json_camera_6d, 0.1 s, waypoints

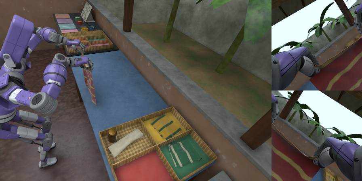R -335 -161 1083, 30 48 82, 75 -65 11, 0, tips 15 40 123, 22 54 126, 5 53 124, -13 48 122. L -445 -321 1244, 38 60 70, -89 45 10, 0, tips 15 -43 122, 21 -56 125, 4 -55 124, -13 -51 122. Base. Camera 1025, 11 -74 -66
{"right": {"position": [-0.335, -0.161, 1.083], "rotation": [-0.590, -0.583, 0.559, 0.749, -0.653, 0.110], "gripper": 0.000, "thumb": [0.015, 0.040, 0.123], "index": [0.022, 0.054, 0.126], "middle": [0.005, 0.053, 0.124], "ring": [-0.013, 0.048, 0.122]}, "left": {"position": [-0.445, -0.321, 1.244], "rotation": [0.257, 0.661, -0.705, -0.889, 0.448, 0.097], "gripper": 0.000, "thumb": [0.015, -0.043, 0.122], "index": [0.021, -0.056, 0.125], "middle": [0.004, -0.055, 0.124], "ring": [-0.013, -0.051, 0.122]}, "base": [0.000, 0.000, 0.000]}

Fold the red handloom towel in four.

{"right": {"position": [-0.333, -0.154, 1.095], "rotation": [-0.583, -0.587, 0.562, 0.762, -0.635, 0.127], "gripper": 0.000, "thumb": [0.017, 0.054, 0.118], "index": [0.020, 0.042, 0.121], "middle": [0.004, 0.050, 0.123], "ring": [-0.013, 0.048, 0.122]}, "left": {"position": [-0.444, -0.314, 1.256], "rotation": [0.240, 0.663, -0.709, -0.903, 0.421, 0.088], "gripper": 0.000, "thumb": [0.016, -0.053, 0.118], "index": [0.020, -0.047, 0.122], "middle": [0.004, -0.052, 0.123], "ring": [-0.013, -0.051, 0.122]}, "base": [0.001, 0.001, 0.000]}
